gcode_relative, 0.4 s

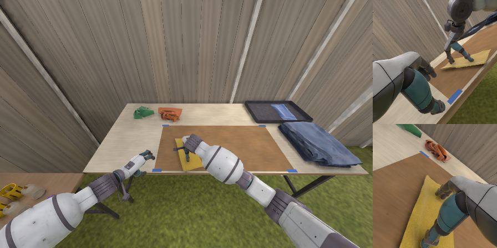R 649 -3 819, 2 1 -100, 99 11 2, 119, tips 21 -14 152, 30 129 154, 6 130 155. L 500 225 881, 44 -24 -87, -77 41 -50, 73, tips 22 -11 154, 30 -105 155, 5 -105 154. Base. Head 0 42. Camera 119 0 1550, 74 0 -67, 0 -100 0

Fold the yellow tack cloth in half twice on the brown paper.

T1 G91 G1 X-2.4 Y0.4 Z0.2 A-0.2 B0.0 C-5.1 S119.0
T1 M100 (thumb) 1.0 0.3 0.4
T2 G91 G1 X0.0 Y0.0 Z0.0 A0.0 B0.0 C0.0 S73.4
